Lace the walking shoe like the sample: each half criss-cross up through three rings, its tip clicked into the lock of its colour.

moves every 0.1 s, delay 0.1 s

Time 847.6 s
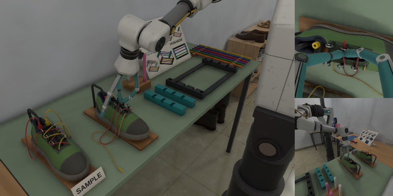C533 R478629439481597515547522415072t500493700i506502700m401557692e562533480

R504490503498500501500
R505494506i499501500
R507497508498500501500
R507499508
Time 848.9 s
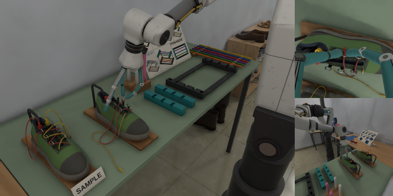C533 R481626442480597512547520414077t500490700i509505700m401557692e568531483

Ri501501500
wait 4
R500499499499500501500
R500500500498501501500
R501502501497501502500
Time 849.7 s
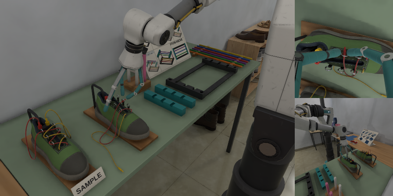C533 R480626442479597512547520414081t500487700i511507700m401557692e568531483

R501504502496502502500
R501505502495502503500
R501505502495502503500
R500505501
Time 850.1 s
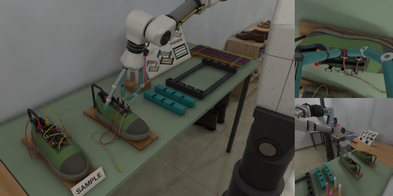C533 R481627443477597508545517412081t500487700i511507700m401557692e571533484

R499505500498500501500
R499505499
R499505499
hold
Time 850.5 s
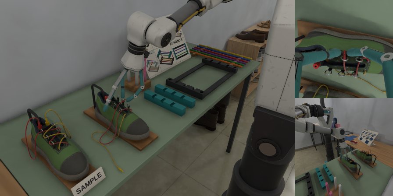C533 R480630443476597504544515412081t500487700i511507700m401557692e573534484

hold
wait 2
Rt500505500i494496500
hold
Rt500506500
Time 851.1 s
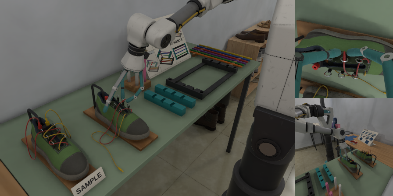C533 R480631443476597504544515412079t500488700i510506700m401557692e573534484

hold
Rt500505499i498498498
Rt500506499i497497498
Rt500507498i496496497
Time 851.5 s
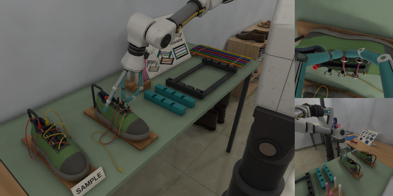C533 R480631443476597504544515412073t500492700i506505700m401557692e573534484

Ri496494497
Ri495491497
Rt500503498i495490497
hold
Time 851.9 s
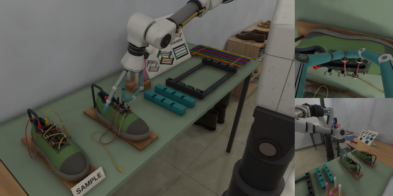C533 R480630443476597504544515412072t500495699i506505699m401557692e573534484

hold
Rt500498501i501503501
hold
hold
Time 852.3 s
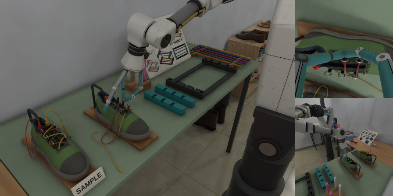C533 R480630443476597504544515412070t500495699i505500698m401557692e573534484

hold
hold
hold
hold
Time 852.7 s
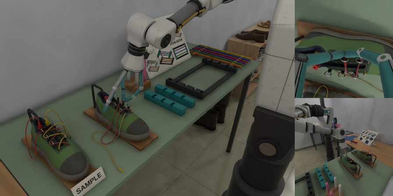C533 R480630443476597504544515412071t500494699i506503699m401557692e573534484

hold
hold
hold
hold
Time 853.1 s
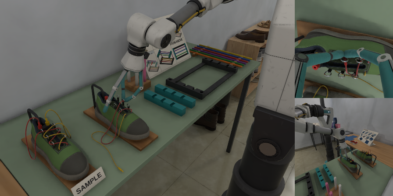C533 R480630443476597504544515412071t500494699i506503699m401557692e573534484

hold
hold
hold
hold
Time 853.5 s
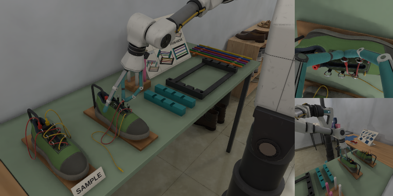C533 R480630443476597504544515412071t500494699i506503699m401557692e573534484

hold
hold
R500498499
R500497499
R500494499
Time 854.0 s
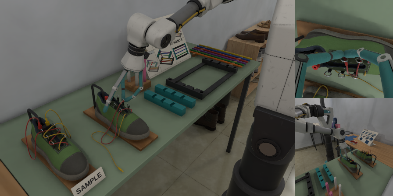C533 R480630444476597504544515412071t500494699i506503699m401557692e573534484

R501492499
R501491499499500501500
R502491499498500501500
R502491499495500503500
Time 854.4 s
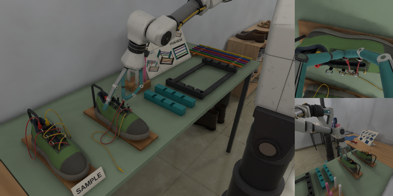C533 R480629444476597504544515412071t500494699i506503699m401557692e574533484

R502491498493500504500
R502492498493499504500
R502493498494499503500
hold
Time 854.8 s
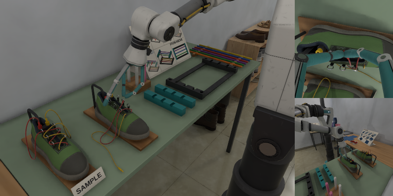C533 R481626443471596497544510411071t500494699i506503699m401557692e579533486

R500497498498500501500
hold
hold
hold
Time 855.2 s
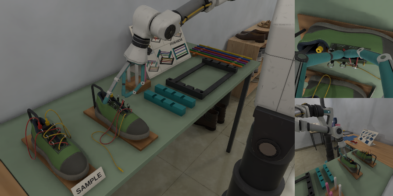C533 R481625443470595494544508411071t500494699i506503699m401557692e581533486

hold
hold
Rt500498499i502502500m505497503
hold
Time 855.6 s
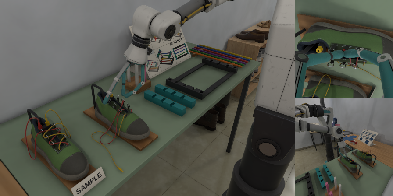C533 R481625443470595494544508411071t500494699i506503699m401557692e581533486

Rt500498500i502502500m505497503
Rt500496501i503502500m505497503
Rt500496501m505497503
Ri503502500m505497502
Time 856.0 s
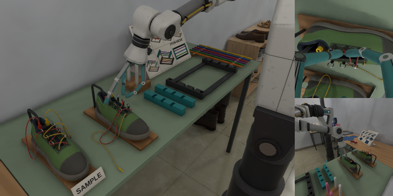C533 R481625443470595494544508411072t500490699i509505699m408553696e581533486

Rt500498500m505497502
Rm505497502
Rm506497502
Rm506497502
Rm506497502
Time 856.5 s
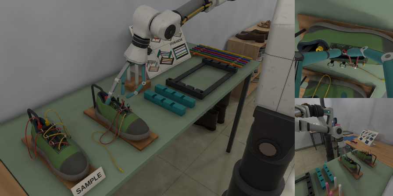C533 R481625443470595494544508411070t500487700i511507699m414549699e581533486

Rm505497502
Rm505496502
Rm505496502
Rt500503500i497498500m495503498
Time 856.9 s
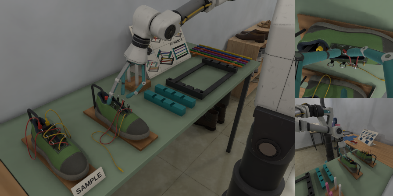C533 R481625443470595494544508411064t500487700i511507699m422545702e581533486

Rm495504498
Rt500503500i497498500m495504498
Rt500504500i496498499m497502499
Ri496498499
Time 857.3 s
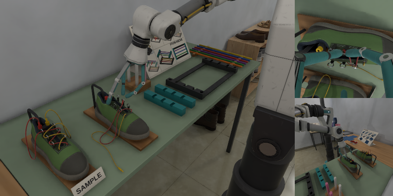C533 R481625443470595494544508411063t500490700i509505699m419547701e581533486

Rt500504499i496498499
Rt500503499i497498499
Rt500503499
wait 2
R499499497501498499500
R498499495503495499500
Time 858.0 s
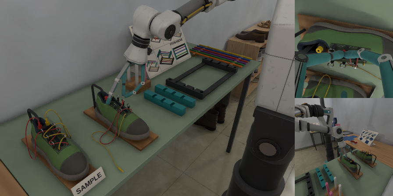C533 R481625443470595494544508411059t500494699i505504698m417548700e581533486

R497499492504492498500
R496500489506489497500
R496499488507487497500
R496499487507486497500
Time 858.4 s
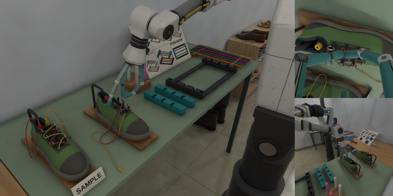C533 R480625441473596496551511415059t500494699i505504698m417548700e577532485

R496500488507487497500
R496502488507487497500
R497504488508487497500
R497505489508488498500
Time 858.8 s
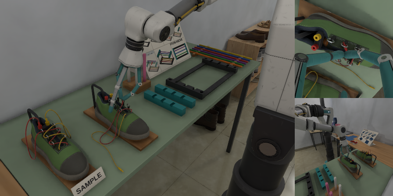C533 R479626438476597500564515425059t500494699i505504698m417548700e571531484

R499506492506491499500
R499506495
R500504497
R500502498
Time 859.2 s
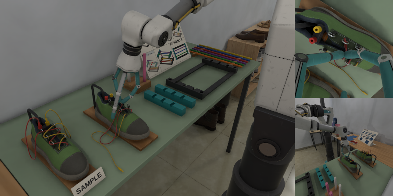C533 R478628435478597504573519434059t500494699i505504698m417548700e566531482

hold
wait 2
R500500498
R501503498501501499500
R501505498502501499500
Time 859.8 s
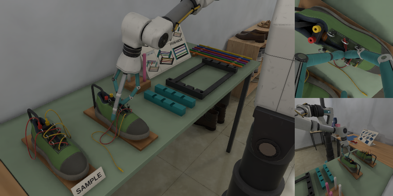C533 R478629435478597504573519434059t500494699i505504698m417548700e566532482

R501506498
R500505499e499500499
R500503500
R500501501
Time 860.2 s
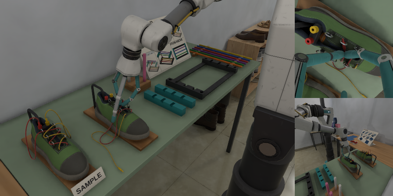C533 R478631435479598506573520434059t500494699i505504698m417548700e564532481

R500500501500501500500
R500499501500502501500
R500498502500504501500
R500498502500505500500
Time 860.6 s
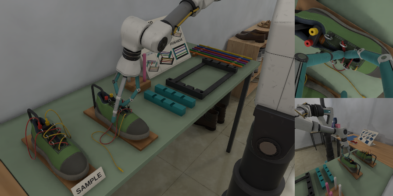C533 R478631436479598506572520433059t500494699i505504698m417548700e564532481

R500498502500506500500
R500498502500507500500
R500498502501509500500
R500498502501509500500
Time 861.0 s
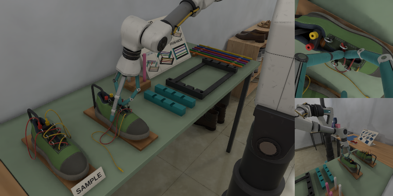C533 R478631437479597507567520429059t500494699i505504698m417548700e565533481

R500498501500509500500
R500498501500508500500
R500498500500506500500
hold
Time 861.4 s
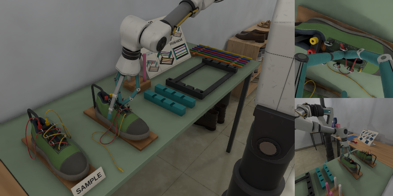C533 R478631438480597509560520423057t500495699i504503698m417548700e564533481

hold
hold
hold
hold
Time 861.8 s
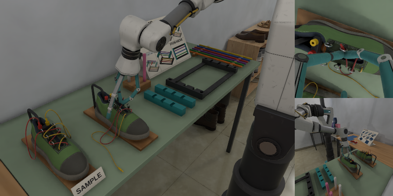C533 R478630439480597510557520421057t500495699i504503698m417548700e564533481

R500497498
R500495499
R500492499499499501500
R501489501497498501500
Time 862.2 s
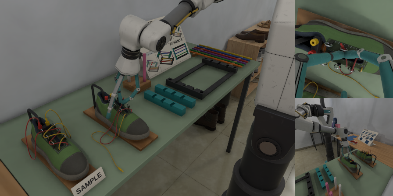C533 R478630438480597510557520421057t500495699i504503698m417548700e564533481

R502488502495496502500
R502487504493495502500
R504490506491493503500
R504492509490492504500
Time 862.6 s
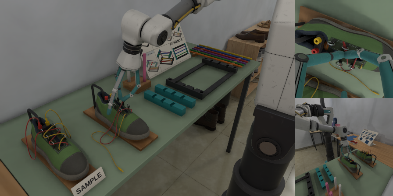C533 R478627439478597504560517422057t500495699i504503698m417548700e568531483

R504495509491492503500
R503496507492493503500
R501497503
hold
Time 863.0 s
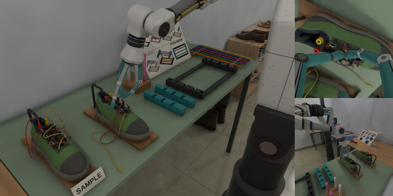C533 R479625441475596492566511426057t500495699i504503698m417548700e576530485

hold
hold
hold
Rt500494500i507503501
hold
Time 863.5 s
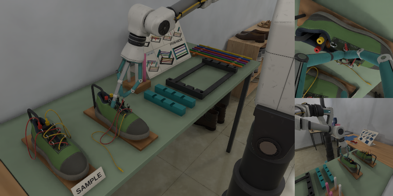C533 R479624442474596489567510427057t500495699i504503698m417548700e578530486

Rt500494500i507504501
Rt500494501i504503501
hold
Ri502501500
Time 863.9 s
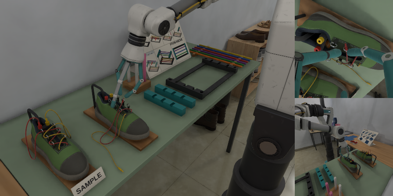C533 R479624442474596489567510427068t500488699i512507699m417548700e578530486

Ri501500500
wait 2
Rt500506500i495497500m489506495
hold
Rt500505500i495497500m490506495
Rm493504496
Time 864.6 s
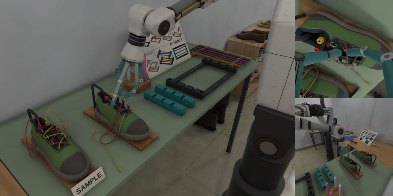C533 R479624442474596489567510427072t500490700i510506700m409553696e578530486

hold
hold
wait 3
R500499497501500500500
R500500495504500500500
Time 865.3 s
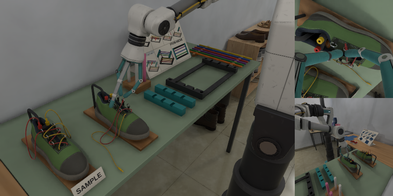C533 R479624442474596489567510427074t500491700i507504700m402557693e578530486

R499500492506500501500
R499501490507500501500
R499501491506500501500
R499502491506500500500
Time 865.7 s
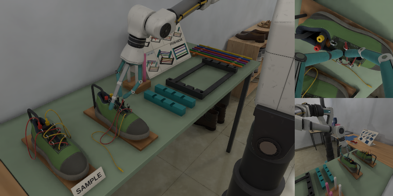C533 R479625440473596494567514427074t500491700i507504700m402557692e576530485

R498502491506500499500
R498502490506500499500
R498502492505500499500
R499504494504500499500
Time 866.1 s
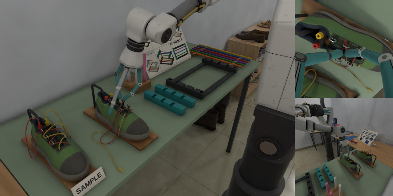C533 R478626438474596500567518428074t500491700i507504700m402557692e572531484

R500505496504500499500
R500506497504500499500
R500506497e495500499
R500506499
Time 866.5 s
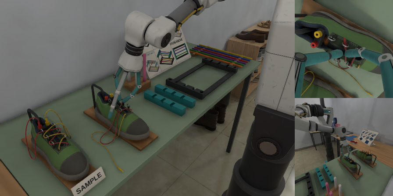C533 R478628437475597505568521429074t500491700i507504700m402557692e568533482

R500506500
R500505499
R500504498
R500503498502501499500
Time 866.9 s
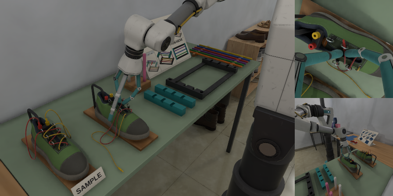C533 R478630437475597507568522430074t500491700i507504700m402557692e567533482

R500501499503502499500
R500500500503504499500
R500500500503506499500
R499499500503509499500
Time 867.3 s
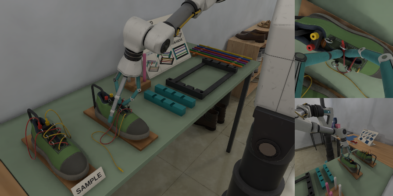C533 R478631437476597509566523429074t500491700i507504700m402557692e565534481

R498499500503510499500
R498499500503511499500
R498500500503512499500
R499500500502512500500
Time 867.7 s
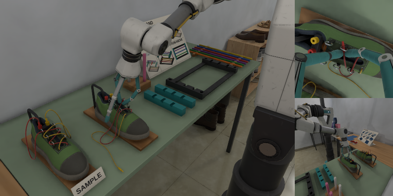C533 R478631438479597515559525423074t500492699i507504700m402557692e562534480

R499500500501509500500
R501499499500498500500t500497501
Rt500497501
Rt500496501
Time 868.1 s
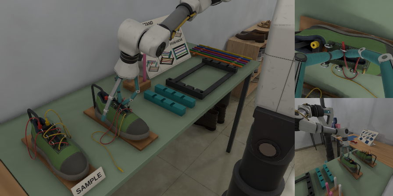C533 R478631439481596518551526418074t500492699i507505700m402557692e561535479

R500499498500499500500
Rt500501500i501499500
Rt500503499i502499500
Rt500505499
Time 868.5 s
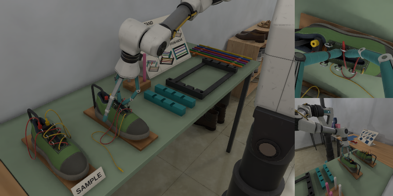C533 R478631439480596517554525420076t500489700i507505699m402557692e561535479

Rt500506498
Rt500504499
Rt500501500
Rt500498501i499499501
